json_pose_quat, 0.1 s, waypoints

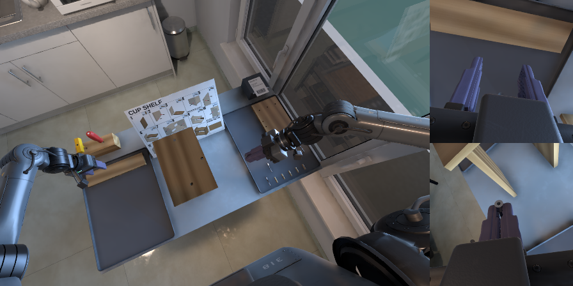R 311 -203 330, 9 72 -69, 88 -38 -28, 6. L 557 383 171, 4 -6 -100, 1 -100 6, 47. Base. Camera 209 -22 965, 30 -13 -94, -40 -92 0
{"right": {"position": [0.311, -0.203, 0.330], "rotation": [0.313, -0.794, -0.463, -0.239], "gripper": 0.006}, "left": {"position": [0.557, 0.383, 0.171], "rotation": [0.032, 0.999, 0.005, 0.021], "gripper": 0.047}, "base": [0.000, 0.000, 0.000]}

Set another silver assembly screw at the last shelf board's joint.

{"right": {"position": [0.313, -0.184, 0.343], "rotation": [0.326, -0.769, -0.484, -0.261], "gripper": 0.005}, "left": {"position": [0.558, 0.384, 0.171]}}
